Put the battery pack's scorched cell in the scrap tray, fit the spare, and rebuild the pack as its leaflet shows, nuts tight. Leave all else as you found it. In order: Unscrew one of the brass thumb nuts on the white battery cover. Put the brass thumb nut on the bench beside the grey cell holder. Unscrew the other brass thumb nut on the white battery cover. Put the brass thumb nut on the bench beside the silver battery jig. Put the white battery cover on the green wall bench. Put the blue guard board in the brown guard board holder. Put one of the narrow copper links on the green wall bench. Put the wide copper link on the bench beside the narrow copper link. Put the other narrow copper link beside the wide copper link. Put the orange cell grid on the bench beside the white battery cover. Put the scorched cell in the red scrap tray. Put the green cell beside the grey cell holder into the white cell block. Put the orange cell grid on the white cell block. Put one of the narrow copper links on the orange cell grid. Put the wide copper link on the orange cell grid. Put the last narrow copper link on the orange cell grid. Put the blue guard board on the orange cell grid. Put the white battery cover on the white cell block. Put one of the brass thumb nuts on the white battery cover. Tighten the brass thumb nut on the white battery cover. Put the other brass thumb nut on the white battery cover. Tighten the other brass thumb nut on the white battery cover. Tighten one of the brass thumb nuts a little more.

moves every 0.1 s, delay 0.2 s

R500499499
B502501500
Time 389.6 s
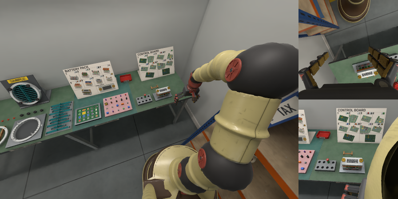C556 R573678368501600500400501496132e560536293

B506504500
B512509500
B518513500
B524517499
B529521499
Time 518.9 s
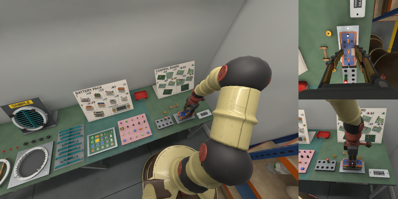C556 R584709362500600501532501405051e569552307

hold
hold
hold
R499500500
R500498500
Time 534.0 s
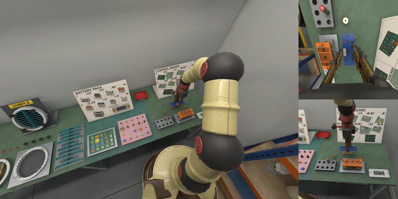C556 R568706386501600496468504595038e559559321

R497521503
R500519500
R501517499
R501515499
R500513500
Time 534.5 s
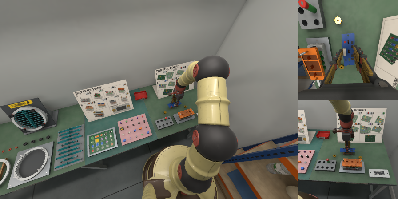C556 R566718389501600497468504595038e559566327

R500509499
R500505499
hold
hold
hold
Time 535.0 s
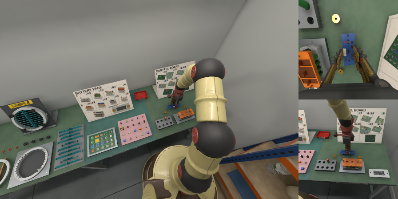C556 R566724389501600497468503595038e559569329

hold
hold
R501498499
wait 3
R501500498
R502501498501500501500
R502501498502500501500
R501500498
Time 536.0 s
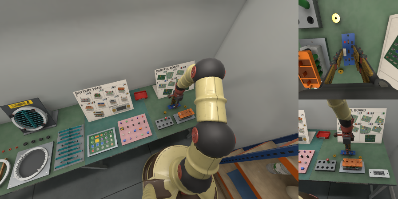C556 R566724389500600497468503595038e559570329

hold
hold
R500500499500500500500
hold
hold
R500500498500500500516
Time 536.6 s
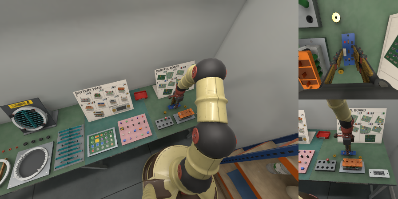C556 R566725389500600499468501595038e560569329

hold
hold
hold
R500500499
hold
hold
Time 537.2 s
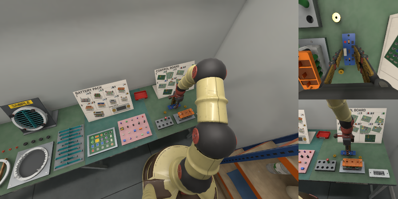C556 R566725389500600499468500595050e560569329

hold
hold
hold
hold
hold
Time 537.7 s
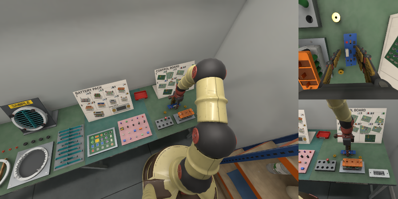C556 R566725389500600499468501595054e560569329

R500489499
R500479499
R501472498
R502472494500500500462
R504469490
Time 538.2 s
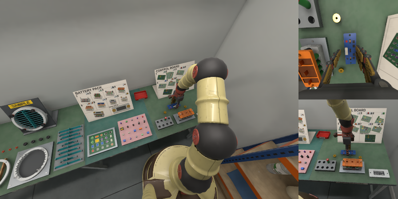C556 R566720389500600499468501595054e559565325

R506465485
R508465479
R510468475
R511477472
R512486470
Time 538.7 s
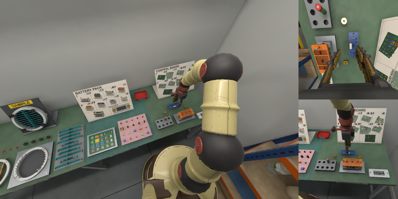C556 R569704382500600500468500595048e560553313

R512495467
R512498467
R511500468
R510501471
R507503480
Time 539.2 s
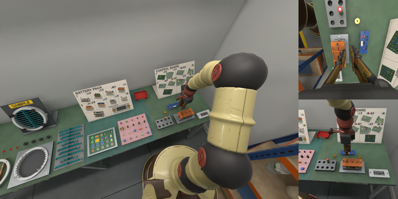C556 R575700367500600500468500595016e562547302

R504505488
R502507495
R501507498
R500505499
R500502498
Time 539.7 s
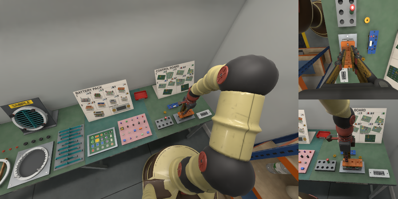C556 R577703360500600499468500595016e563548302

R500500498
hold
hold
R502501500500500500496
R504503501
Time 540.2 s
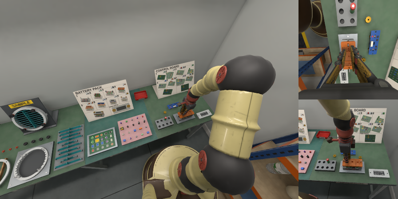C556 R577704360500600499468501595016e564548302

R504506501
R502507500500500500506
R501507500
R500506500
R500504499
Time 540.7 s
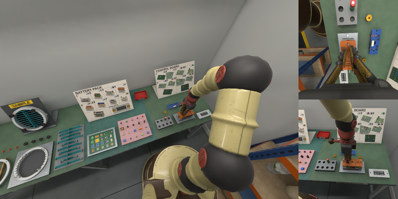C556 R579707360500600499468501595012e565550305

hold
R500499499
hold
hold
R500499499
hold
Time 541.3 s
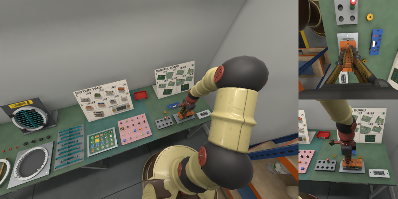C556 R579709361500600499468501595012e565551306

hold
hold
R500499499500500500488
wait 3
R500498499
hold
hold
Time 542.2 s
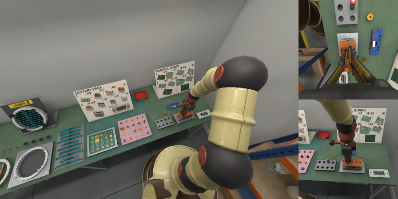C556 R579709360500600499468501595002e565551306

hold
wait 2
R500498499
R500496499
R500495499
R500494499
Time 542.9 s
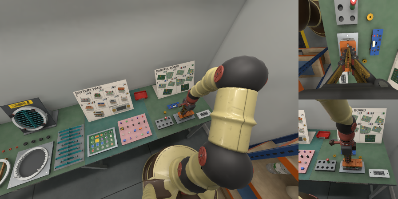C556 R579709360500600499468501595001e565551306

R500493499
R500492499
R500493498
R500495499
hold
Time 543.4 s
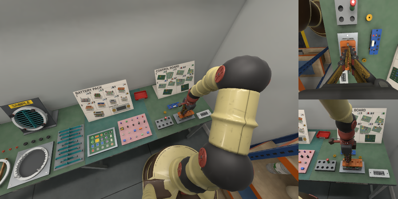C556 R579706360500600499468501595001e564550304

hold
hold
hold
R500492499
R500485499
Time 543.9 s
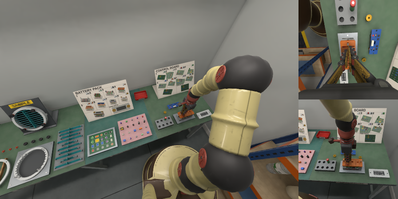C556 R579706360500600499468501595001e564549304

R501483502
R502486507
R505491518
R508495529
R510499537
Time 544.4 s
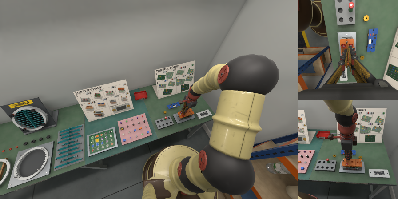C556 R580700364500600499468501595001e564547303

R512500541
R513500543
R513500544
R512502542
R511505539
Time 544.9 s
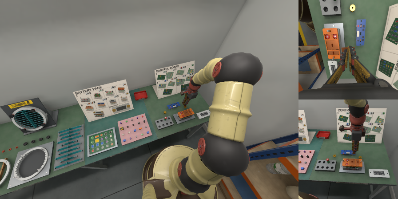C556 R585700385500600498468502595001e567555315

R510513534
R508519530
R505525525
R503527520
R502529512
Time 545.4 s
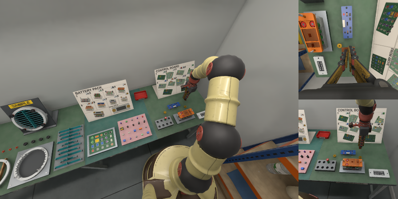C556 R590708402500600498468502595001e571567328

R502529506
R501527501
R500524499
R499518498
R499513498
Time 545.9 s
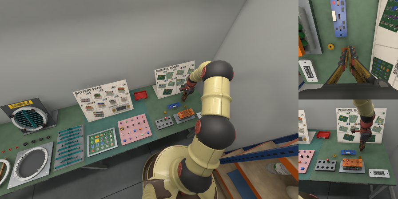C556 R591723406500600498468501595001e573577335

R499506499
R499504499
R500501499
R499500498
hold
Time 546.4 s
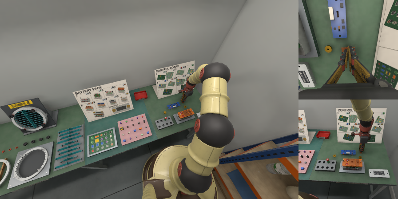C556 R591728406500600499468501595001e573580337

R499498499
hold
hold
R500498499500500500514
R500498499500500500507
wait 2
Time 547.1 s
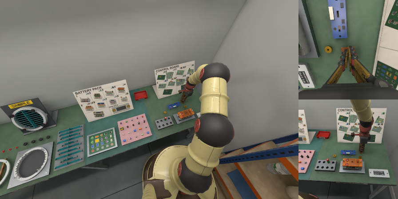C556 R591728406500600499468501595001e573580337

hold
hold
hold
hold
hold
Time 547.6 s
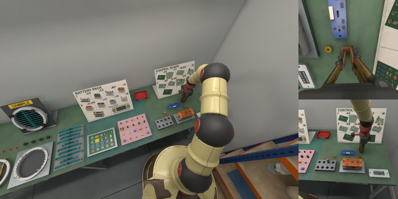C556 R591728406500600499468501595013e573580337

hold
hold
R499498499
Re500500505
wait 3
R499492499
R499486498
R499481498
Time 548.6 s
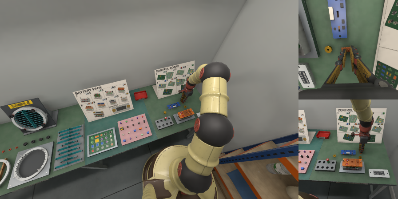C556 R590727406500600499468501595013e573580337

R499481497
R501479495
R502476491
R503474486
R501474482
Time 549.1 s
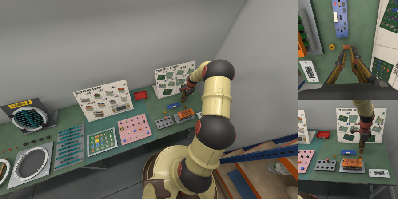C556 R591718404500600499468501595013e572573332

R498476475
R494478468
R492478462
R490479459
R491480458
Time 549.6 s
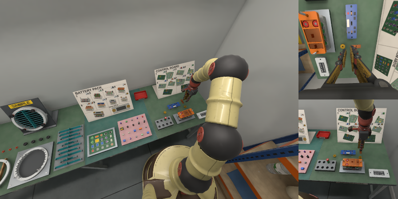C556 R590706391500600499468501595013e570560321

R492483459
R494488461
R495493464
R496498468
R497502473
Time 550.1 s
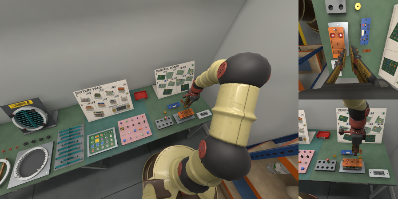C556 R586700372500600500468500595013e567549307

R498506480
R498508488
R499510495
R500510497
R501507498
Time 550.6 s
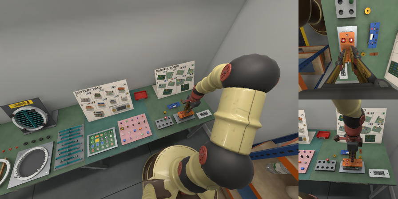C556 R585703363500600499468501595013e567549304

R500503499
hold
R500499499
hold
hold
hold
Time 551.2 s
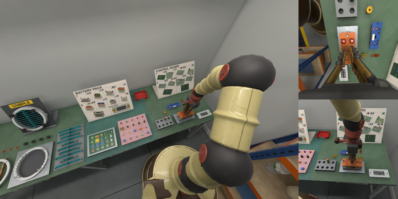C556 R586706363500600499468501595013e568550306

R502500500
R504502501
R504504501
R503504501
R501504499
R500504498
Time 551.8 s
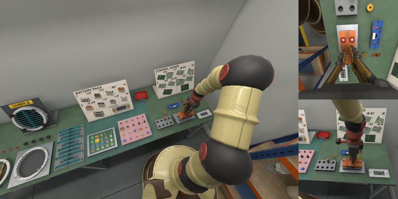C556 R587708364500600499468501595013e569552307

R500503498
hold
hold
hold
R500499499501500500487
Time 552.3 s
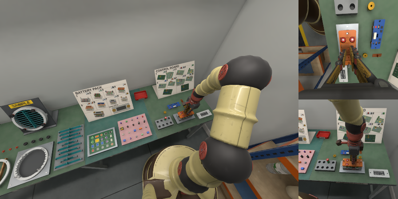C556 R587709363500600499468501595013e569553308

hold
hold
hold
hold
hold
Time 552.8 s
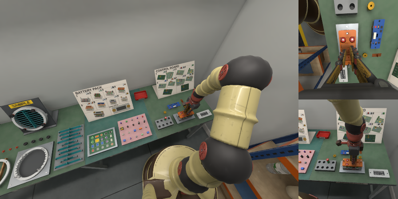C556 R587709364500600500468500595010e569552308

hold
hold
hold
hold
hold
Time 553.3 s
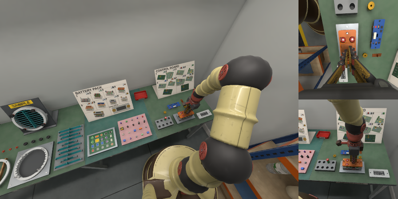C556 R587709363500600499468500595001e569552308

hold
R499497499
R499496499
R500494499
R500494499
R500492499
R500492499
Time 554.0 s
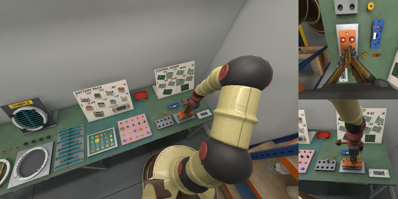C556 R587708363500600499468500595001e569552307

R500492499
R500495499
hold
hold
R500492499
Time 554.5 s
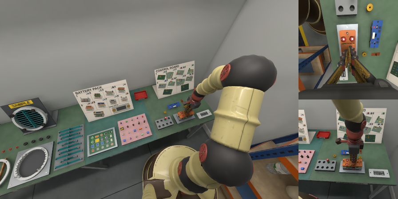C556 R587706363500600499468500595001e569550306

R500485500
R501482503
R503486507
R508491519
R512495531
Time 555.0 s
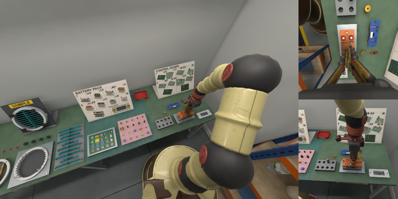C556 R588700365500600500468500595001e568548304

R516499540
R518501545
R519501546
R519501544
R517502543
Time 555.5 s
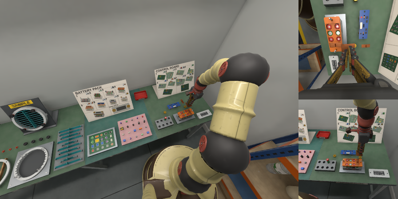C556 R596700385499600498468501595001e572556315

R515506541
R512513537
R509520531
R506525525
R504527520
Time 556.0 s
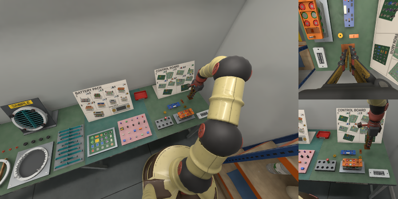C556 R603706405499600498468501595001e577568329

R503528513
R502527506
R501526501
R500524499
R499518499
